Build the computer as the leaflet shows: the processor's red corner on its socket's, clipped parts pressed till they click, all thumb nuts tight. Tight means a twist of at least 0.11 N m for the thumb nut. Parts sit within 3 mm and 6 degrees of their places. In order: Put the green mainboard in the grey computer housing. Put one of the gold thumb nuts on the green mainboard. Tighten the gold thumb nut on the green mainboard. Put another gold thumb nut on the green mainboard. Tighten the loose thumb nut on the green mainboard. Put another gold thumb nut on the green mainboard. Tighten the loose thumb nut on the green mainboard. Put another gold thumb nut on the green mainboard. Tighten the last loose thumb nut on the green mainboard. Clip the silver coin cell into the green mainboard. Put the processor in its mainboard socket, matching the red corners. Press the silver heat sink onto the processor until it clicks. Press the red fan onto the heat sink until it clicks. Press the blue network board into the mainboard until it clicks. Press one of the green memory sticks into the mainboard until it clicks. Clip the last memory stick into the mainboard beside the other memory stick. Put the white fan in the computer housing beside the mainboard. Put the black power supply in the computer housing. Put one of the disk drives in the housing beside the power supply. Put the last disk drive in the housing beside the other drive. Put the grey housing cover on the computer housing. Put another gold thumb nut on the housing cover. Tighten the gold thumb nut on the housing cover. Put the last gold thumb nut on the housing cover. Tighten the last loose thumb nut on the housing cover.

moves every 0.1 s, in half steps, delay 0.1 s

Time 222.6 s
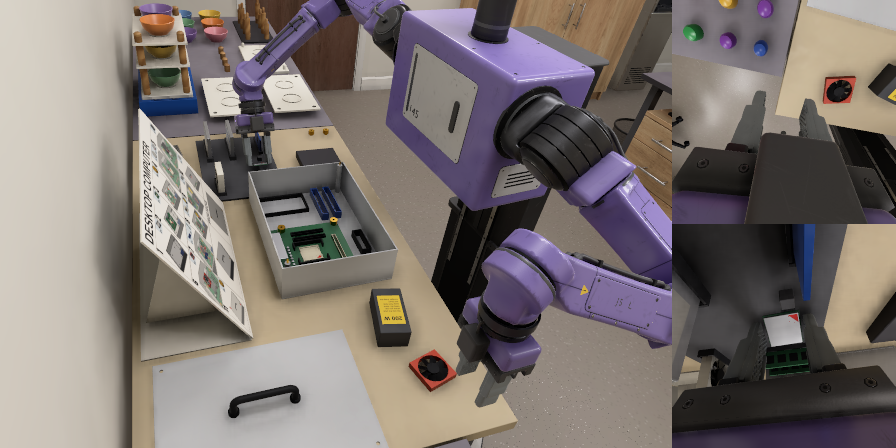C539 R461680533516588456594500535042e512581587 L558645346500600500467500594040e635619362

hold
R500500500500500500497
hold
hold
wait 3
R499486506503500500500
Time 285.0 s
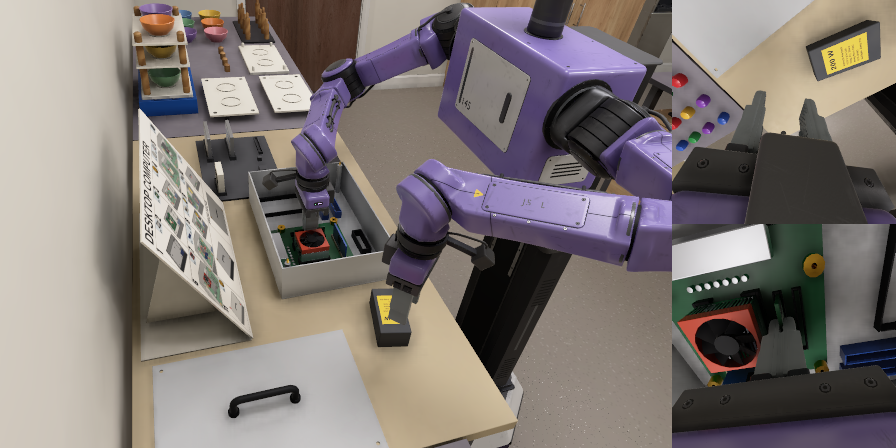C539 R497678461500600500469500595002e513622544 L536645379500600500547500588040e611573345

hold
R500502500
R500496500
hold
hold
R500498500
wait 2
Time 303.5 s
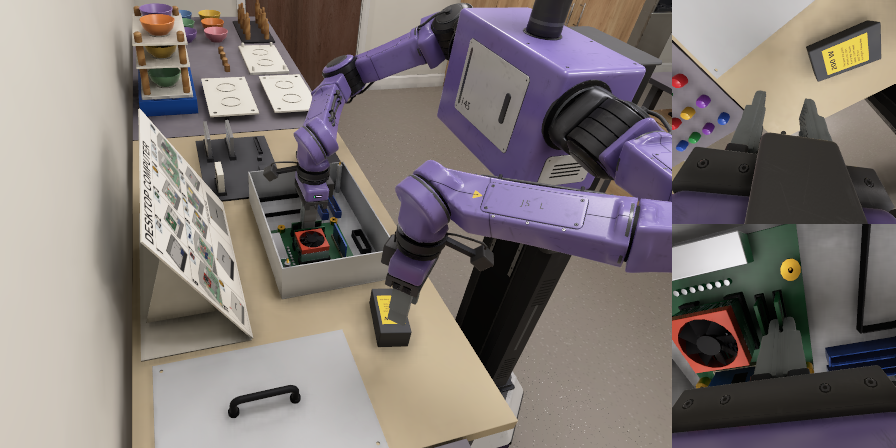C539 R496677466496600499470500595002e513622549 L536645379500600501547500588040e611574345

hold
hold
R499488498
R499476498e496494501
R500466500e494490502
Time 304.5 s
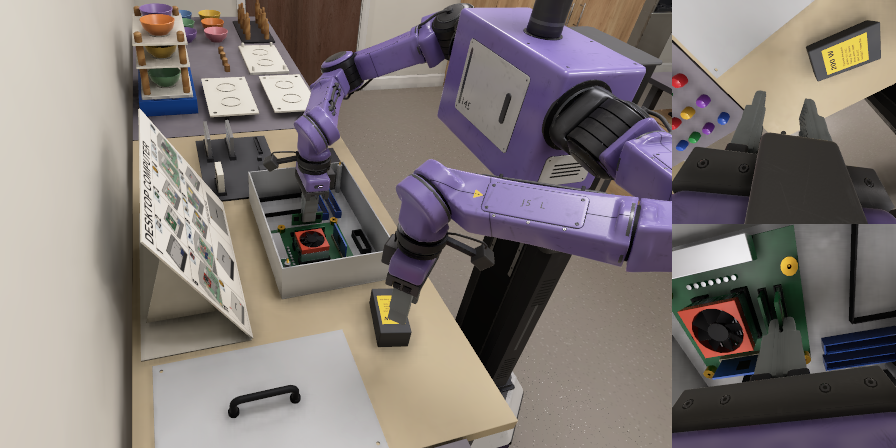C539 R496671466496600499470500595002e512619549 L536645379500600501547500588040e612574345

hold
hold
R500516500502500496500
R499528498503500493500
R499530498501500492500
R499518498
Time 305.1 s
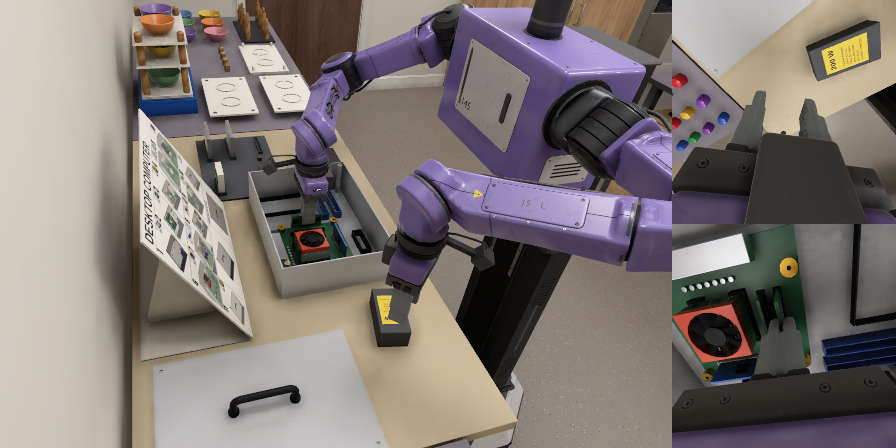C539 R496674466499600500470500595002e512620548 L536645379500600500547500588040e612574345

R500508500
hold
hold
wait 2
R501504502
R501512502
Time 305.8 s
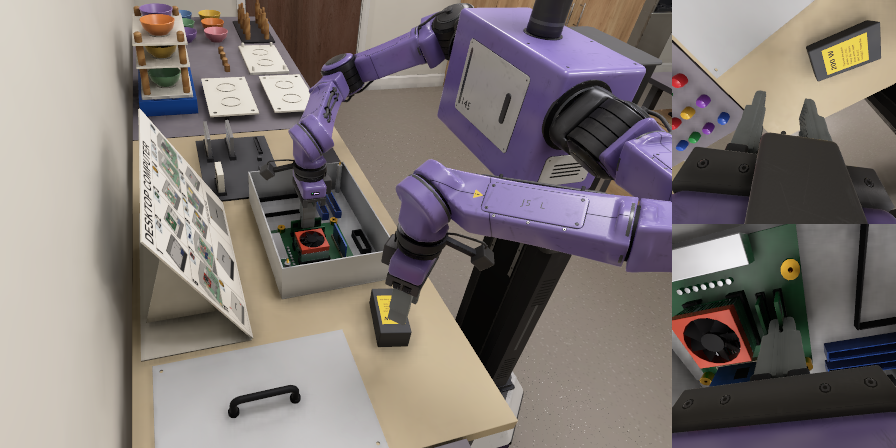C539 R496675466500600500470500595002e512621548 L536645379500600501547500588040e612574345

R501520502e509514499
R500520500
R500512500
hold
hold
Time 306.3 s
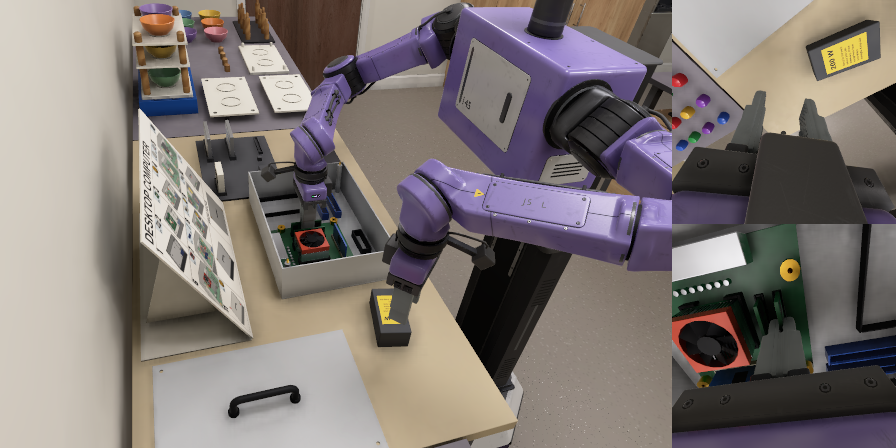C539 R496677466499600499470500595002e513622548 L537645379500600500547500588040e611573345

R500502500
R501496502
hold
hold
R500498500
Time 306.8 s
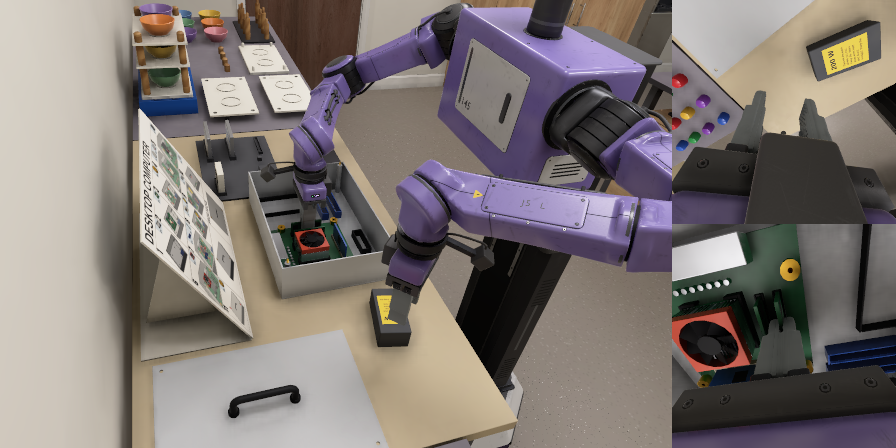C539 R496677466500600500470500595002e513622548 L536645379500600501547500588040e611574345

hold
hold
hold
R500488500
R500476500
R500468500
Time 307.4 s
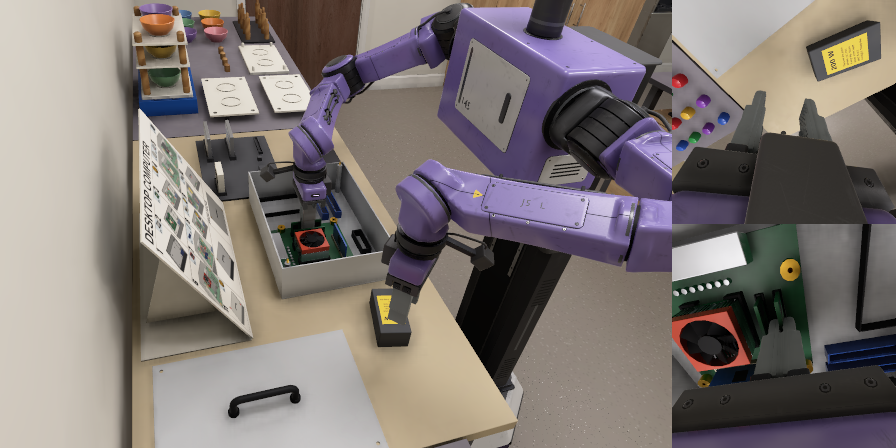C539 R496676466500600500470500595002e512621548 L536645379500600501547500588040e611574345

R500470500
R500478500e496494498
hold
hold
hold
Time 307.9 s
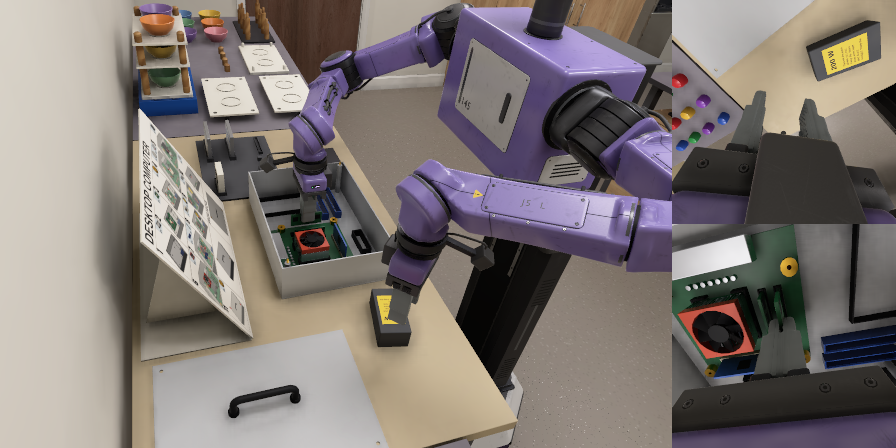C539 R496671466500600500470500595002e511619548 L536645379500600501547500588040e611574345

hold
R503518500500498500500
R506534501
R506536501
R503524500501498502500
hold
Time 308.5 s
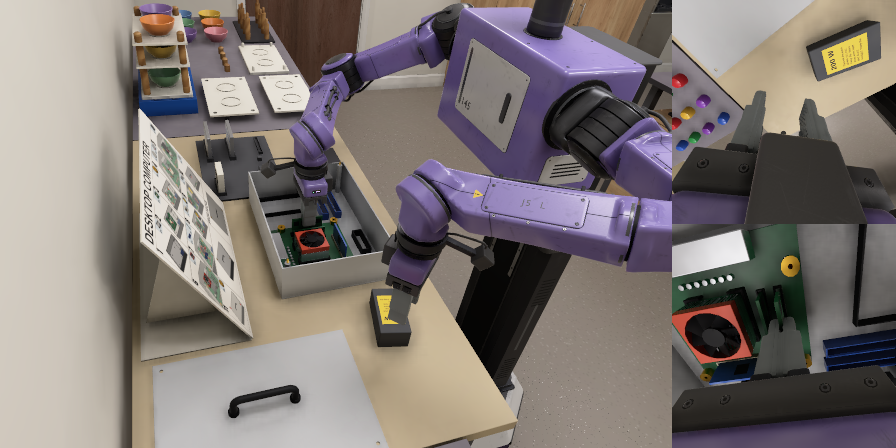C539 R496675466500600500469500595002e512621548 L536645379500600501547500588040e611574345

hold
hold
R500500500
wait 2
R500512500
R500520500e509514499
R500522500
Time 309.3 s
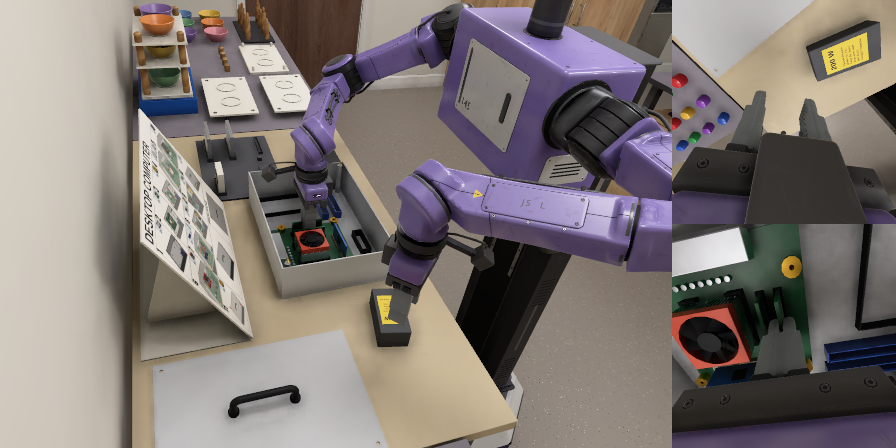C539 R496677466500600501468499595002e513622548 L536645379500600501547500588040e611574345

hold
hold
hold
hold
R500500500
R500496500
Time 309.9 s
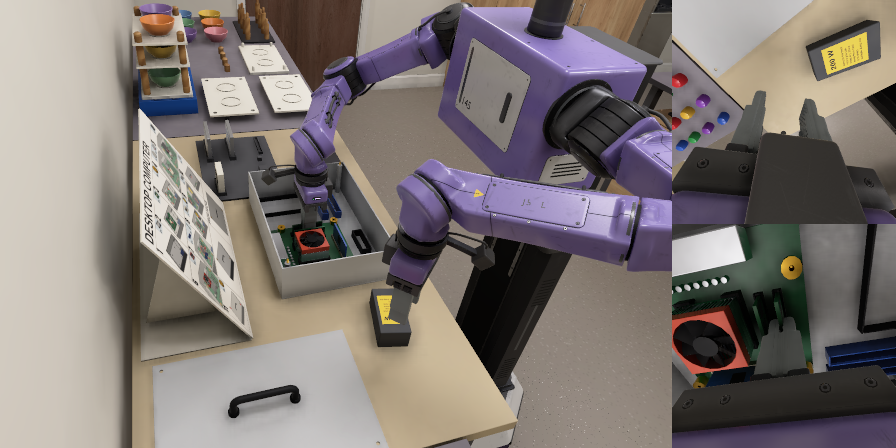C539 R496678466500600500468500595002e513623548 L537645379500600500547500588040e611574345

hold
hold
hold
R500498500500500500514
R500498500500500500509
hold
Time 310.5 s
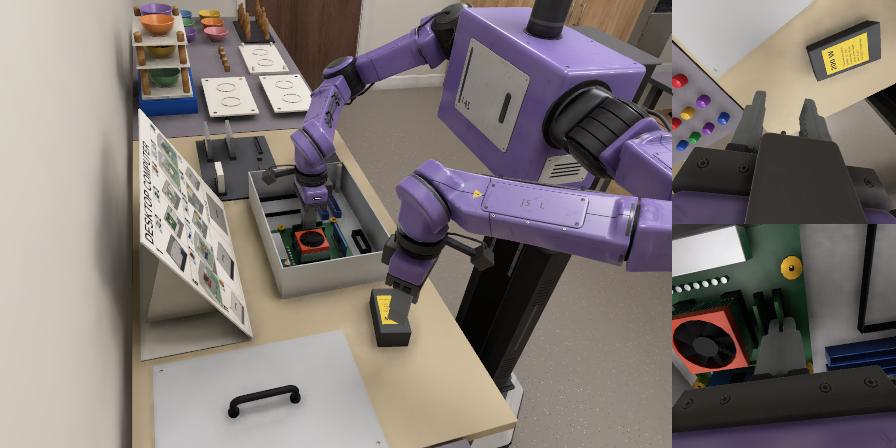C539 R496678466500600500468500595016e513622548 L536645379500600500547500588040e611573345

L500500500
hold
hold
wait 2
R500478500
R498452501500502500500e489480505
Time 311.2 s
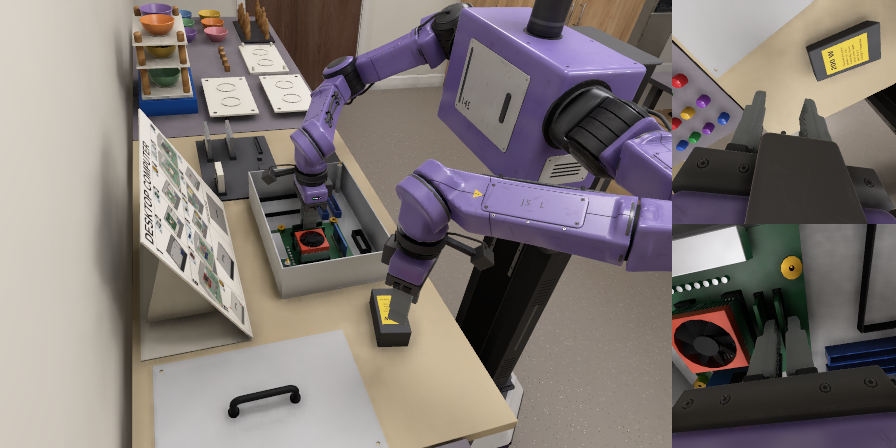C539 R496677466500600500468500595011e513622548 L536645379500600501547500588040e611573345

R484420512500514500500e481462511
R464404526500528500500e478450521
R434414548500550500500e481446536
R408438567500570500523e489452543
R388466581500588500500e496460545
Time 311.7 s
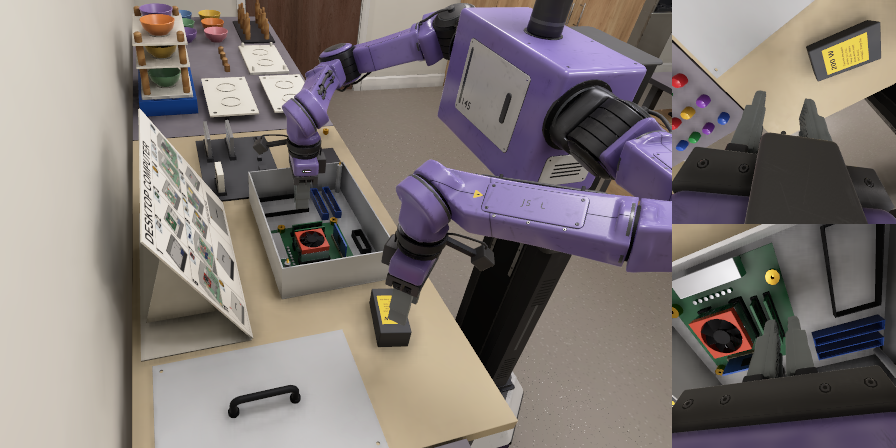C539 R488661472500600500491500600011e510613553 L536645379500600501547500588040e611574345

R380486587500600500500e501468542
R377494586500606500500e501474532
R377498586500610500500e499476523
R379500588500608500500e498480514
R379500588500606500500e496482505
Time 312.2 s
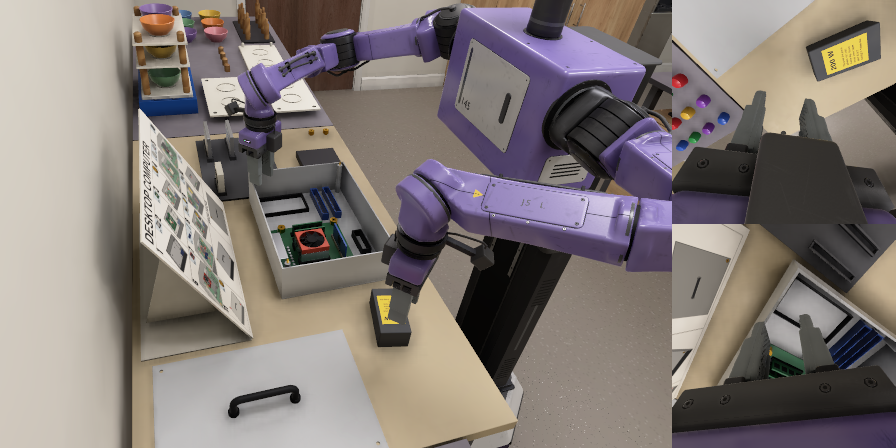C539 R463660489500600500560500580034e509607559 L536645379500600501547500588040e611574345

R380500587501598502500e494484495
R387500582501586502500e489484485
R406500568501566502500e489488481
R430500550501544502500
R460500529501524502500
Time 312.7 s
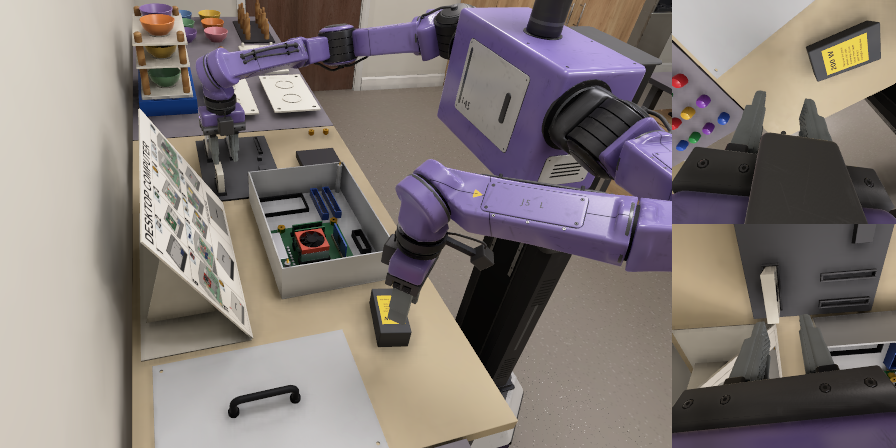C539 R442660505501600500594499535034e507605557 L536645379500600500547500588040e611574345

R481500514
hold
hold
hold
R500524500
R502548499500502500500
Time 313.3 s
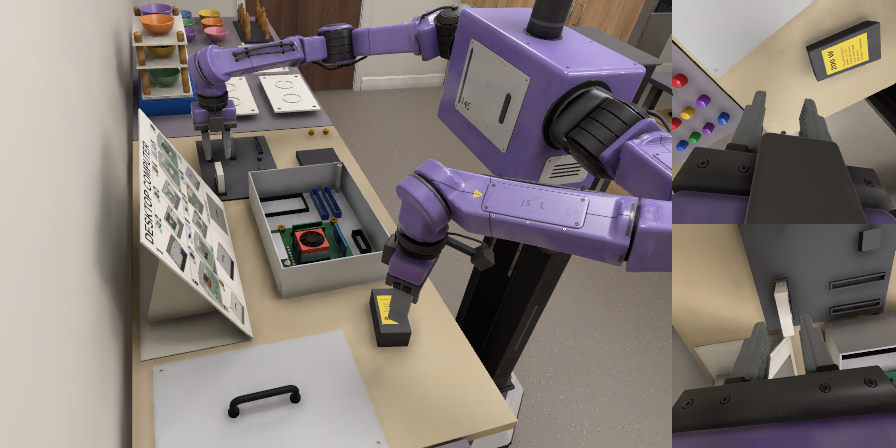C539 R439660506500600500595500530034e507604556 L536645379500600501547500588040e611574345

R502566499
R500566500
R500556500e509526491
R501544502
R500528500
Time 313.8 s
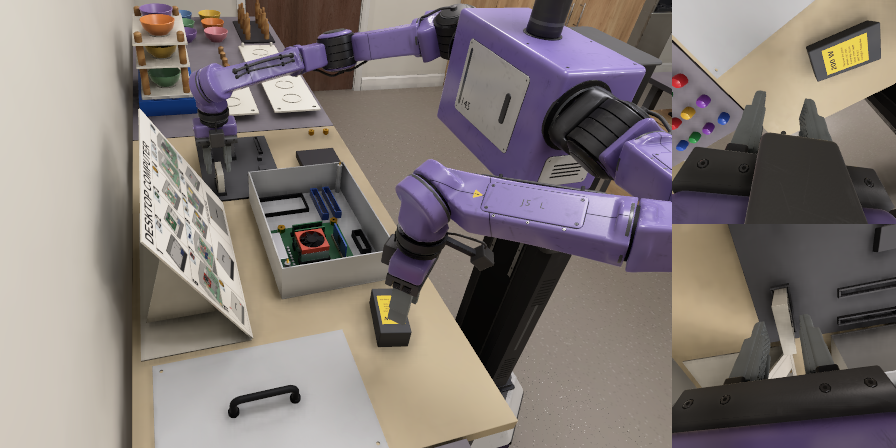C539 R439671506500600500596500529034e508609554 L536645379500600500547500588040e611574345

hold
R500504500
hold
hold
hold
R500500500500500500466
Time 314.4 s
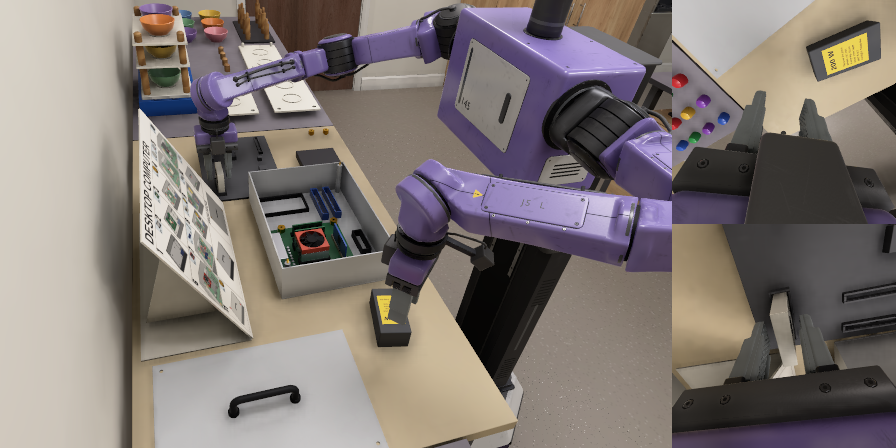C539 R439674506500600500596500529034e508610553 L536645379500600501547500588040e611574345

hold
hold
hold
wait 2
R500478500
R500456500
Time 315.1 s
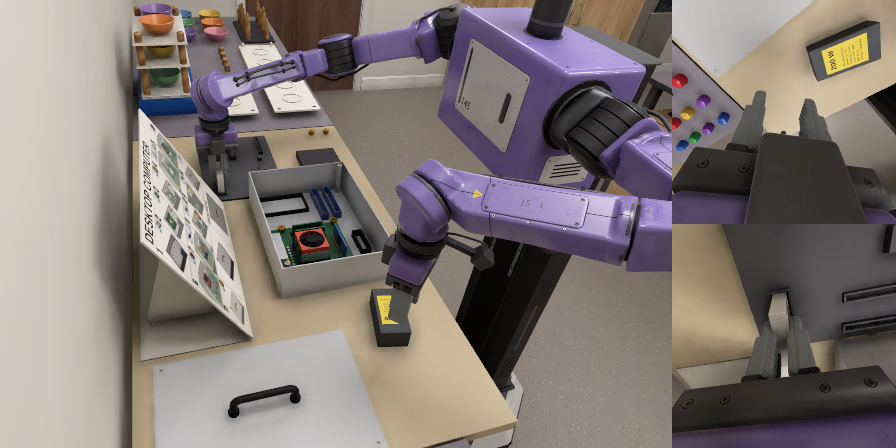C539 R439674506500600500596500529014e508609553 L536645379500600500547500588040e611574345

R500440500
R501440502
R501458502
R500476500
R500492500
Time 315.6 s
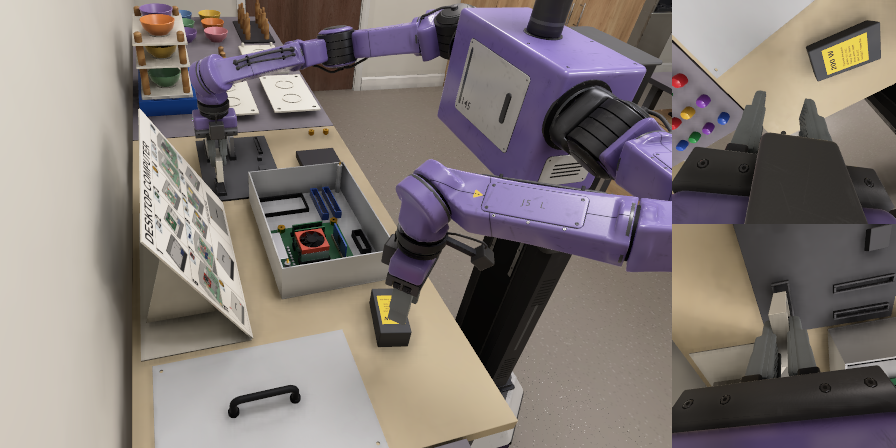C539 R439664507500600500596500529014e507605556 L536645379500600501547500588040e611574345

hold
hold
hold
R500478500e501500502
R505456496
R524436478
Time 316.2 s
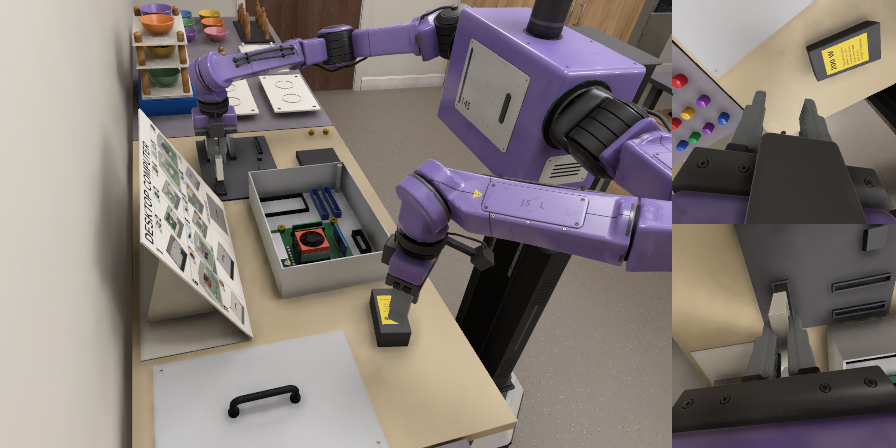C539 R439661506500600500596500529014e507605556 L536645379500600501547500588040e611574345

R550430456
R578444431500498500500e501484514
R597464415e500492507
R608484407e500504497
R611496407
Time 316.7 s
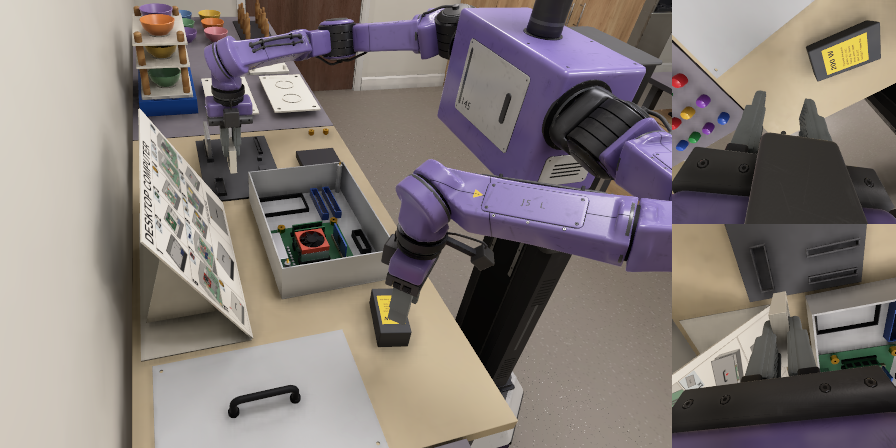C539 R454651493499600500595501530014e507602558 L536645379500600501547500588040e611574345

R616500411
R621502415
R627500423e494502482
R630500431500498497500e494504482
R634500440e495506479
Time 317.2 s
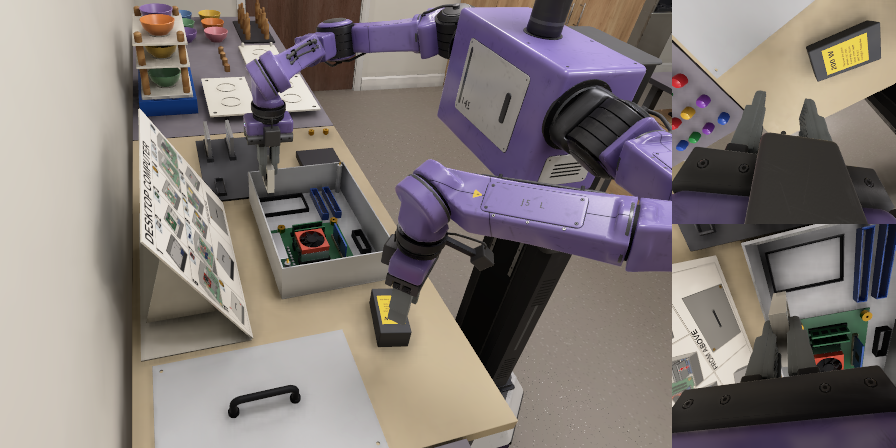C539 R478651477499600500595501530014e506602556 L536645379500600501547500588040e611574345

R636502446e494502477
R640504451e494504475
R639510453
R639518456
R635528459e494516455
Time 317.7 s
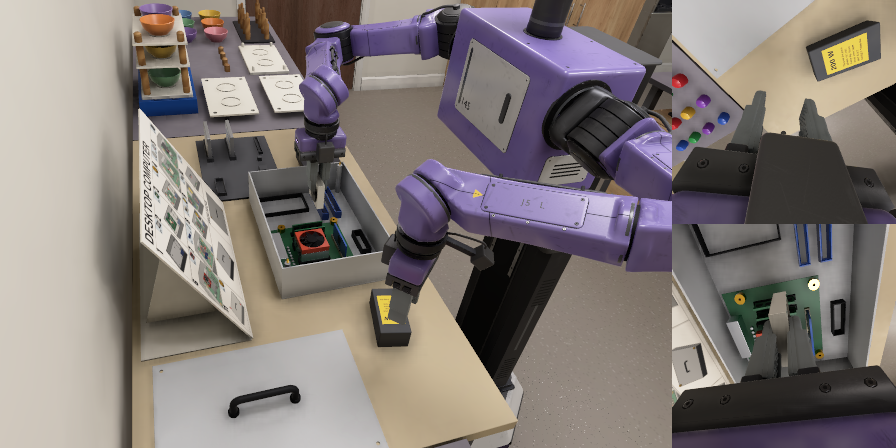C539 R505652467499600500595500531014e505602550 L536645379500600500547500588040e611574345

R625546461499498498500e499530451
R607562467e506544454
R575568478e511546467
R545560487e512540482
R519540496e510526493
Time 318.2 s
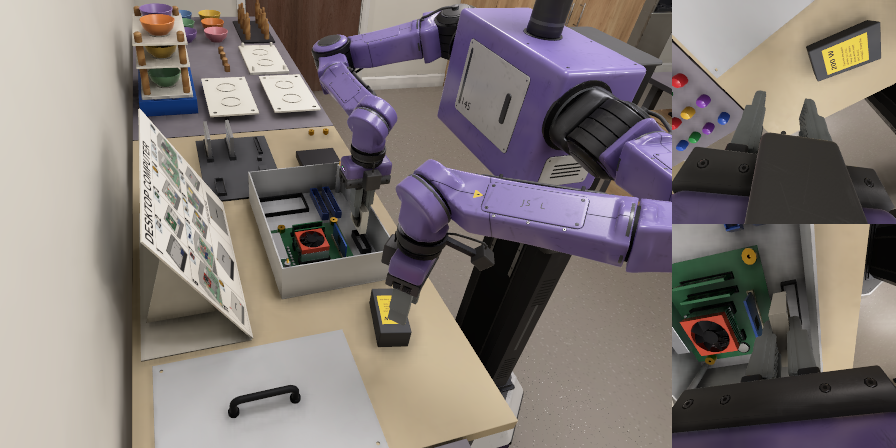C539 R525663461500600500595500532014e506610542 L536645379500600501547500588040e611574345

Re506514498
hold
R500502500
hold
hold
R503506500
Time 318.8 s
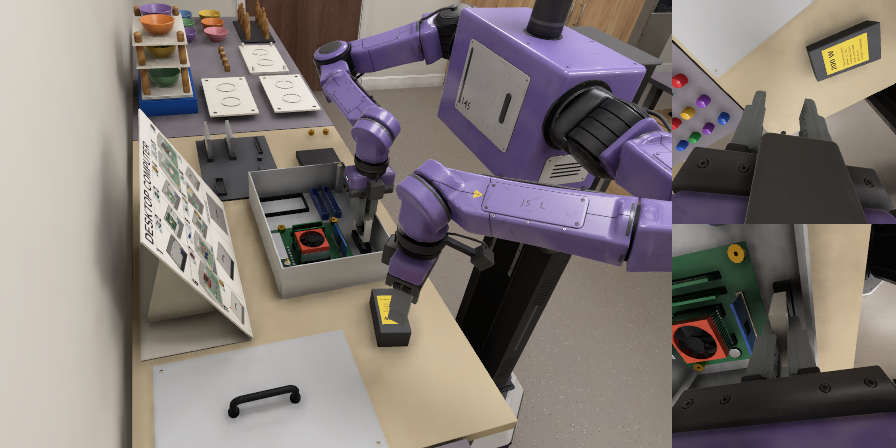C539 R526666460500600500595500532014e507611542 L536645379500600501547500588040e611574345

R506512501
R506516501
R504520502
R501524502
R501532502
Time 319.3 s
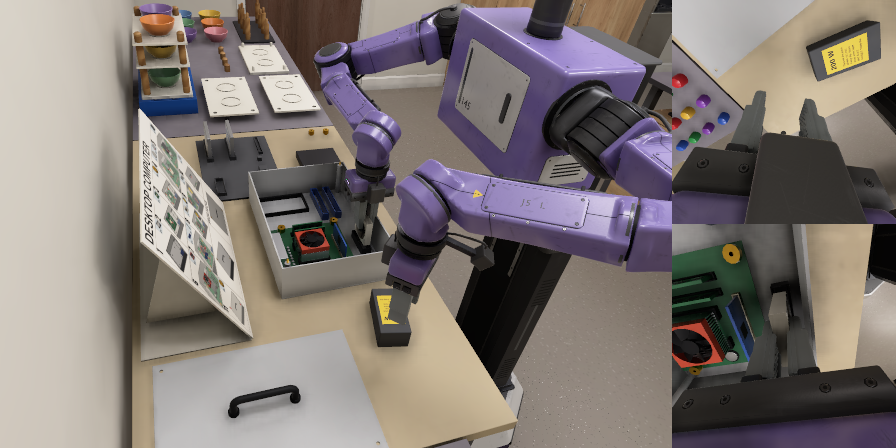C539 R527669460500600500595500532014e507613542 L536645379500600501547500588040e611574345

R500534500e511524502
R500534500
R500524500
hold
hold
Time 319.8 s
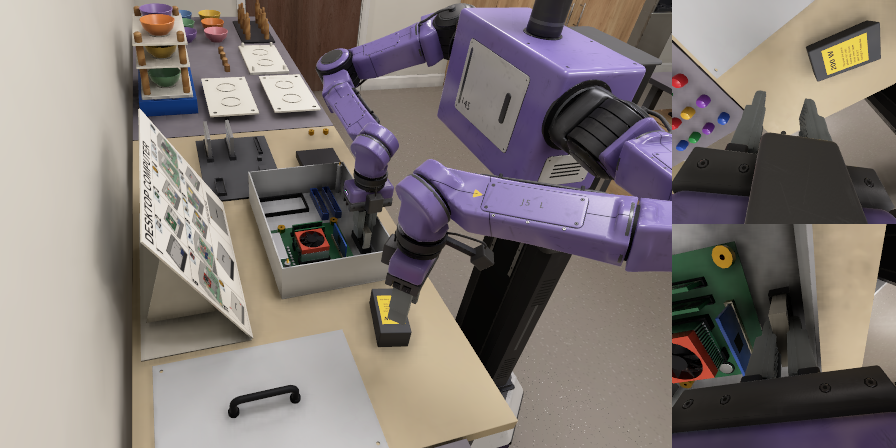C539 R527675461500600500595500532014e509616543 L536645379500600500547500588040e611574345

hold
R500504500500500500515
R500504500500500500506
hold
hold
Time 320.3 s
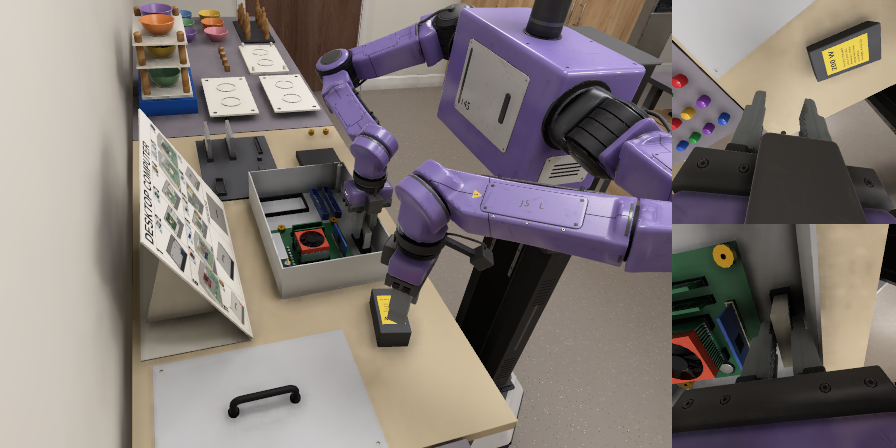C539 R527675460500600500595500532020e509616543 L536645379500600501547500588040e611574345

hold
hold
hold
hold
hold
